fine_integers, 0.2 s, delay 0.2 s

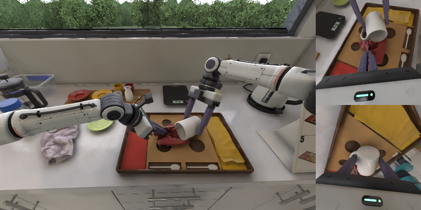R 506 -171 56, -37 29 -88, -88 -40 23, 83. L 496 -42 45, 27 -58 -77, -91 -41 -1, 4. Base. Head -3 39. Camera 156 -5 465, 78 -4 -63, -5 -100 0
50589,-17103,5598,-24942,16945,7487,8252,49577,-4171,4503,22352,-14410,8072,448,0,0,0,-531,6802

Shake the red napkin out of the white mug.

50316,-16766,5615,-25324,17025,6150,8250,49549,-4131,4544,22352,-14410,8073,658,-7,14,4,-537,6804
